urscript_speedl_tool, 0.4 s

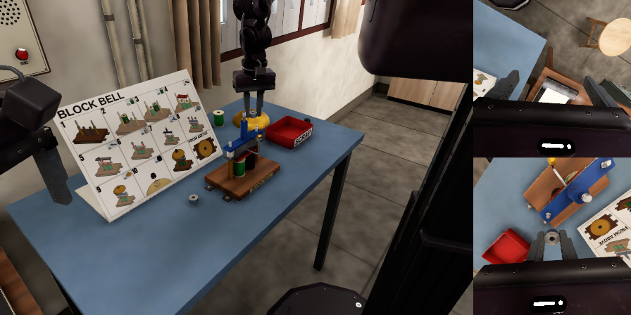R 48 380 810, 0 100 0, -98 0 -21, 24. L -219 224 204, 0 100 0, -29 0 -96, 110. Base. Camera 1382, 0 56 83, 100 0 0

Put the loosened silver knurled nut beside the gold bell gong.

speedl(in_tool([-0.178, 0.036, 0.127, 0.00, 0.00, 0.45]), a=5) # right
rq_move(220) # right
speedl(in_tool([-0.001, -0.001, 0.000, 0.00, 0.00, 0.00]), a=5) # left
rq_move(0) # left
set_base([0.000, 0.000, 0.000])
